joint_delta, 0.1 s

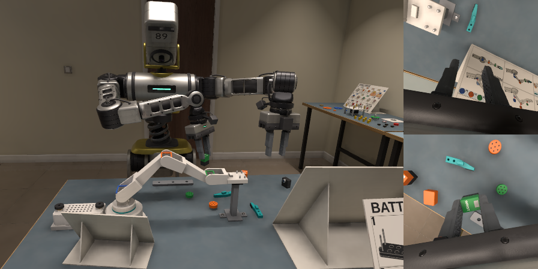R joints 77 -7 -80 93 -110 91 52, 342 158 158, 11 20 -97, 70 -71 -7, 27. L joints 102 51 -94 73 -84 93 -148, 532 344 236, 5 -3 -100, -16 99 -4, 37. Torso joints 473. Base. Camera 1268 3 513, -95 14 -28, 14 99 4

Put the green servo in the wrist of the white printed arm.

R546505552386594500224473 L503493493459499534472500 B500500500
